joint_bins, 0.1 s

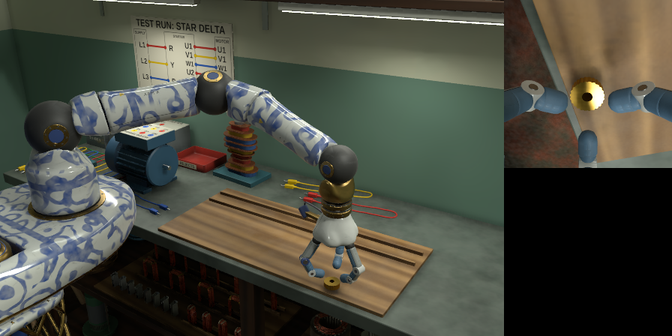R joints 30 81 -67 73 74 71 -55, 320 -508 41, 0 0 -100, 72 -70 0, 40, tips 0 -28 132, 24 14 133, -24 14 132. Torso joints 588. Base. Camera -527 -944 693, 73 55 -39, 59 -80 -3

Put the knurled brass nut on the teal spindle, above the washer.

128 129 129 129 129 127 128 71 128 128 128 128 128 128 128 128 128 128 128 128 128
